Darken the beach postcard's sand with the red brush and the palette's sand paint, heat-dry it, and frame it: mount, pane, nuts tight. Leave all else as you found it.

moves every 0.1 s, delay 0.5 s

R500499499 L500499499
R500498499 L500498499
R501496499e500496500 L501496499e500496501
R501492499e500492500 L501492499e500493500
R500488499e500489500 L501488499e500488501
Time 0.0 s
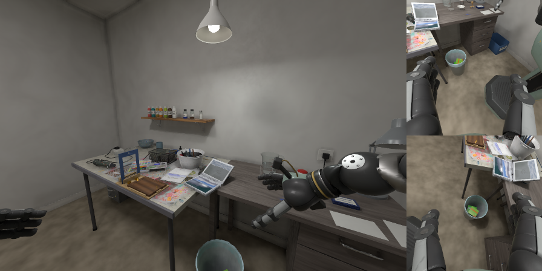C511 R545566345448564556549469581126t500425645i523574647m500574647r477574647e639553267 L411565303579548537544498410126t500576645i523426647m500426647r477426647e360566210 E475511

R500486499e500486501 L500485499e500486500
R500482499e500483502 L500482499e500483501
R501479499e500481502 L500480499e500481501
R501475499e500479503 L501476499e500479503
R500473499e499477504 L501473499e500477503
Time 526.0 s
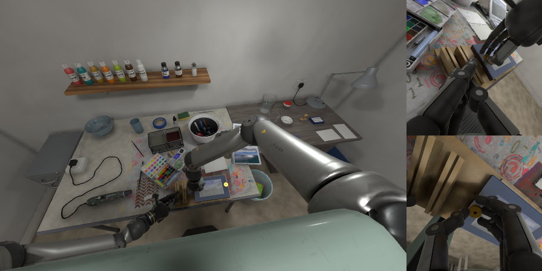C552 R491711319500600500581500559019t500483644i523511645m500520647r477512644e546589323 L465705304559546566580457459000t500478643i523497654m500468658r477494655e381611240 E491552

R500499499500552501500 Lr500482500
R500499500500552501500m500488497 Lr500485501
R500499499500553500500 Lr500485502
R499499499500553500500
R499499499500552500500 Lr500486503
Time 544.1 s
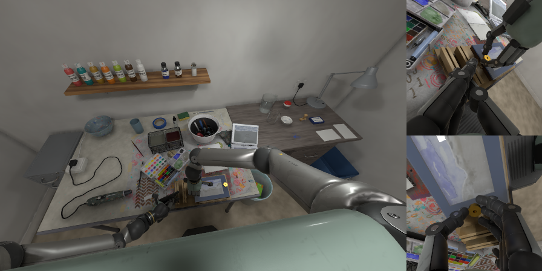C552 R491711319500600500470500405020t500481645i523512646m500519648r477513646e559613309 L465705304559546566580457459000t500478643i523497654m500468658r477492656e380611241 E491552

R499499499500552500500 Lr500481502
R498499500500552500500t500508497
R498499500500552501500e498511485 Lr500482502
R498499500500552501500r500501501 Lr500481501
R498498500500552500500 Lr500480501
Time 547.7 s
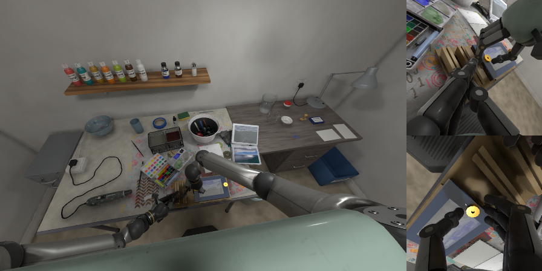C552 R491711319500600500406500535036t500472645i523526646m500526647r477526647e560624295 L465705304559546566580457459000t500478643i523497654m500468658r477493655e381611241 E491552

R501499500499448500500
R501500500500448500500
R501500499500448500500
R501499499500448500500
R500499499500448500500e493482516
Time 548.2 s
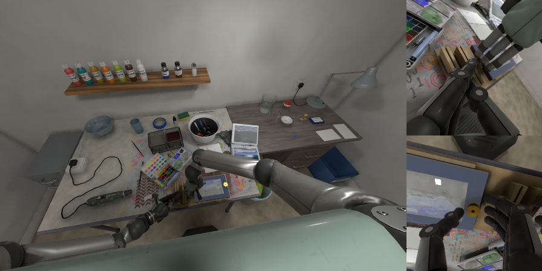C552 R491711319500600501419500441036t500472645i523526646m500526647r477526647e560617304 L465704304559546566580457459000t500478643i523497654m500468658r477491655e380611241 E491552

R500500500500447500500
R501499500500448500500
R501499500500448500500
R501500499500448500500 Lr501482502
R501500499500448500500
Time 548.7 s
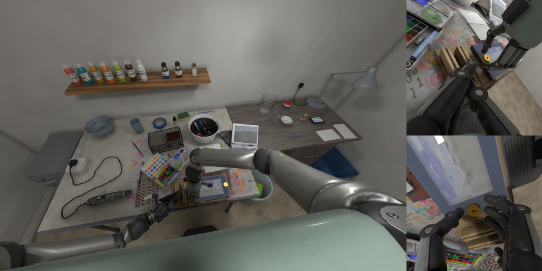C552 R491711319500600500494500400036t500472645i523526646m500526647r477526647e559611310 L465704304559546566580457459000t500478643i523497654m500468658r477491655e380611241 E491552

R501499499500448500500
R501499500500448500500 Lr501484503
R501499500500449501500
R501500499500448501500
R502500499500447500500 Lr501482502
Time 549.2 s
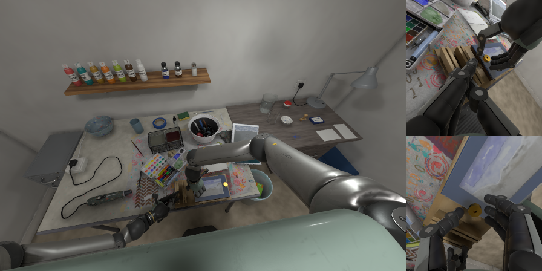C552 R491711319500600500585500448036t500472645i523526646m500526647r477526647e553600318 L465704304559546566580457459000t500478643i523497654m500468658r477491655e380611241 E491552

R501499500500448500500 Lr501481502
R501499501500448500500
R501500500500460500500 Lr501482502
R501500499500480500500 Lr501481502
R501499499 Lr501482502
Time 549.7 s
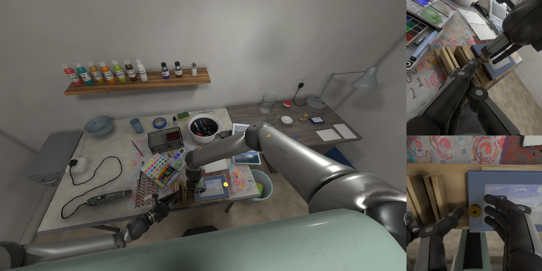C552 R491711319500600500595500532036t500472645i523526646m500526647r477526647e549592322 L465704304559546566580457459000t500478643i523497654m500468658r477491656e380611241 E491552

Lr501480502
Rt500503500i500497500m500496500r500496500 Lr501480502
Rt500507500i500493500m500492500r500493500
Rt500510500i500490500m500494500 Lr501479502
Rt500505500i500495500m500494500r500495500 Lr501480502
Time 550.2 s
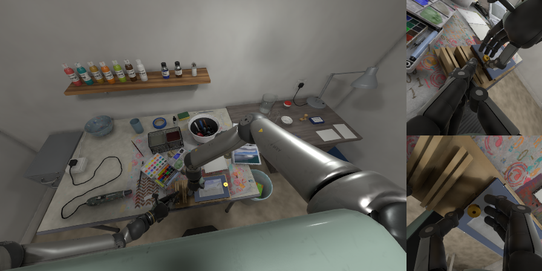C552 R491711320500600500554500584036t500472645i523526646m500526647r477526647e542585324 L465704304559546566580457459000t500478643i523497654m500468658r477492656e381611241 E491552

Rt500505500i500495500m500495500r500495500 Lr501479501
Rt500502499i500499500m500498499r500499500 Lr501480501
Rt500506498i500498499m500496498r500498499 Lr501478501
Rt500510496i500496498m500494497r500497498 Lr501480501
Rt500511496r500496498 Lr501478501
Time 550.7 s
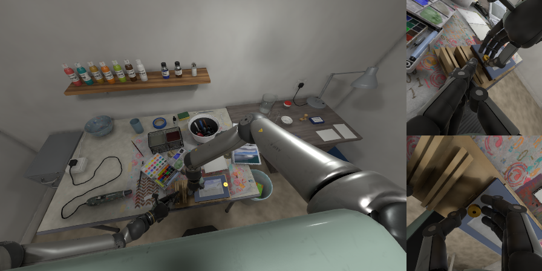C552 R491711320500600500554500584022t500479645i523518647m500519647r477519647e542585324 L465704304559546566580457459000t500478643i523497654m500468658r477492656e381611241 E491552

Ri500496499m500492498r500496499 Lr501480500
R501499500500511500500 Lr501480500
R501499500500532500500 Lr501479500
R501499500500548500500t500509497i500499500m500490497 Lr501482500
R501499500500551500500r500499500
R501500500500552500500i500499500 Lr501484503
R501500499500552500500t500510497 Lr501485504
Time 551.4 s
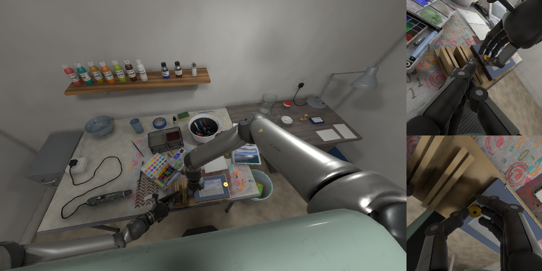C552 R491711319500600500554500584019t500482644i523513645m500519647r477514645e542585324 L465704304559546566580457459000t500478643i523497654m500468658r477491656e381611241 E491552

R501499499500552500500 Lr501485504
R501499499500553500500m500489497 Lr501486504
R501499499500552500500 Lr501486504
R500499499500552500500 Lr501486504
R500499499500552500500 Lr501486504
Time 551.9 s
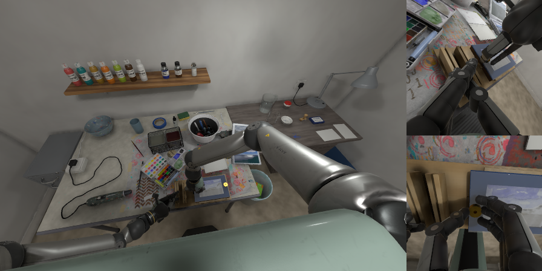C552 R490711319500600500598500519019t500483644i523511645m500519647r477512645e549593322 L465705304559546566580457459000t500478643i523497654m500468658r477488652e381611240 E491552

R500499499500552500500 Lr501486504
R500499499500552501500t500508497 Lr501485504
R499499498500553501500 Lr501488503
R499499498500553500500 Lr501486503
R499499499500552500500t500507497 Lr501484502
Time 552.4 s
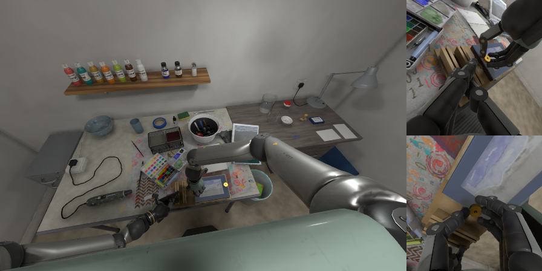C552 R491711319500600500563500422018t500484644i523510645m500520647r477511645e556604315 L465704304559546566580457459000t500478643i523497654m500468658r477490654e380611240 E491552

R498499499500551500500 Lr501484502
R498499499500552501500 Lr501481502
R498499499501552501500t500508497 Lr501484502
R498499500500553500500t500510497r500499500 Lr501482502
R498499500500552500500t500510496i500499500 Lr501482502
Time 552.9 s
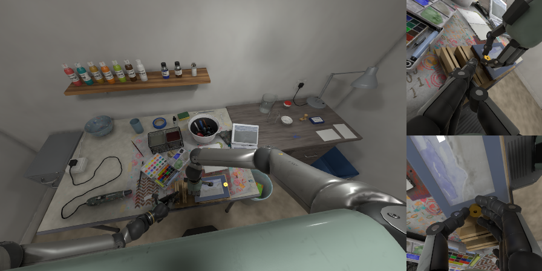C552 R491711319500600500479500402018t500483645i523510645m500519647r477511645e559611310 L465704304559546566580457459000t500478643i523497654m500468658r477491656e380610240 E491552

R498498500500552500500 Lr501482502
R497498500501552501500 Lr501482502
R497499500501553501500e498511485 Lr501482502
R498498500500552501500t500509497i500501500m500490497r500501500 Lr501481502
R498498500500552501500t500508497 Lr501481502
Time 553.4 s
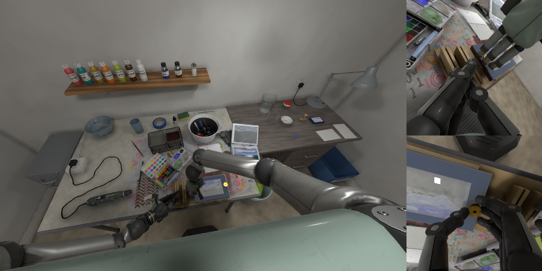C552 R491711319500600499404500472018t500482645i523510645m500519647r477511645e560620300 L465704304559546566580457459000t500478643i523497654m500468658r477492656e380611241 E491552

R498499501500552500500 Lr501481502
R498498501500553500500 Lr501481501
R499498501501541500500t500510497 Lr501480501
R499499500501519500500t500511496i500499500r500499500 Lr501480501
Rt500512496 Lr501480501
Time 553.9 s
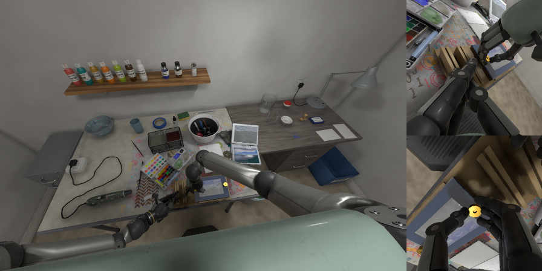C552 R491711319500600499417500556018t500482645i523510645m500519647r477511645e560625293 L465704304559546566580457459000t500478643i523497654m500468658r477492656e380611241 E491552

Rt500511496 Lr501480501
Rt500510496 Lr501481500
Rt500505498m500495498 Lr501479500
Rt500499500m500499500 Lr501477500
Ri500501500m500501500r500501500 Lr501482500
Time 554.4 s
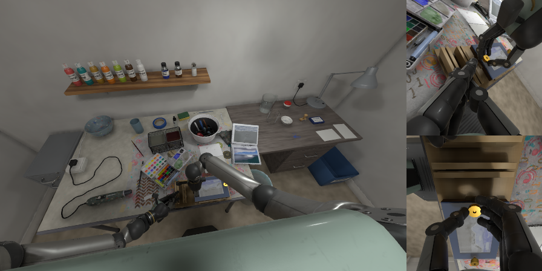C551 R491711319500600500479501598018t500482645i523510645m500518647r477511645e558631283 L465704304559546566580457459000t500478643i523497654m500468658r477491656e380611241 E491552

Ri500502500r500502500 Lr501483501
R500499500t500500499m500501500 Lr501484502
Ri500502500m500502500r500502500 Lr501485504
Rt500496500i500506501m500505500r500506501 Lr501486504
Rt500492499i500512501m500507499r500511501 Lr501486504
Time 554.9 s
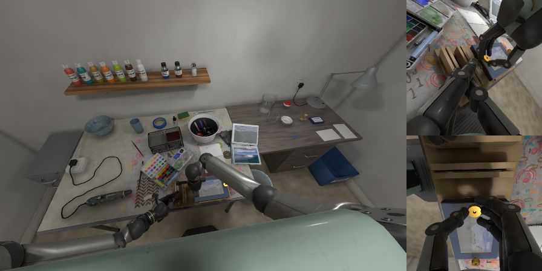C552 R491711318500600500479500598020t500481645i523510645m500519647r477510645e558631283 L465704304559546566580457459000t500478643i523497654m500468658r477489653e381611241 E491552

Rt500491499i500512501r500511501 Lr501486504
Rt500495500i500509501r500508501 Lr501486504
Rt500499501m500501500r500505501 Lr501486504
Lr501486504
R501499499500489500500t500501500 Lr501486504
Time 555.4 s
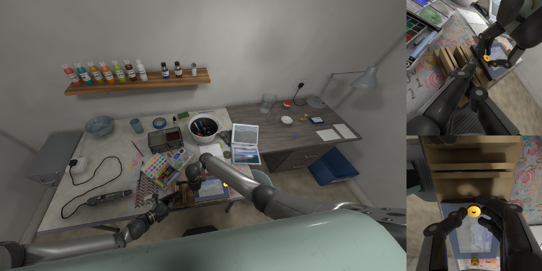C552 R491711319500600500479500598027t500477645i523514645m500522648r477515645e558631283 L465704304559546566580457459000t500478643i523497654m500468658r477488653e381611241 E491552

R500499499500468500500 Lr501487503
R500500500500453500500 Lr501487503
R501500500500448500500 Lr501487503
R501499500500448500500 Lr501486503
R501499500500448500500 Lr501485502
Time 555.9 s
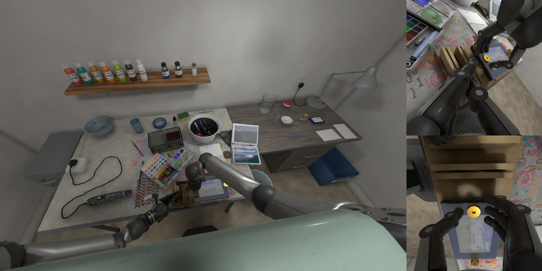C552 R491711319500600500477500597037t500472645i523525646m500526647r477525647e558631284 L465704304559546566580457459000t500478643i523497654m500468658r477490654e380611241 E491552

R501499500500448500500 Lr501483502
R501500499500448500500 Lr501489502
R501500499500449500500 Lr501483502
R501499500500447500500 Lr501483502
R501499500500448500500 Lr501482502
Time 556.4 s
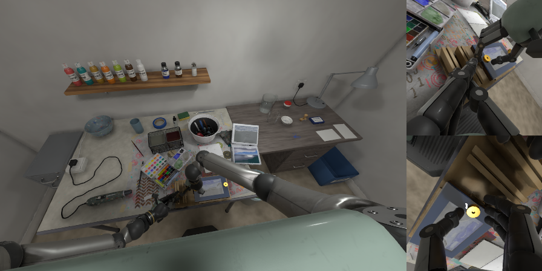C552 R491711319500600500410500544036t500472645i523525646m500526647r477526647e560624295 L465704304559546566580457459000t500478643i523497654m500468658r477492656e380610241 E491552

R501500499500448500500 Lr501483502
R501500499500448500500 Lr501483503
R501499500500449500500 Lr501486503
R500499500500448500500 Lr501485503
R500499499500448500500 Lr501483502
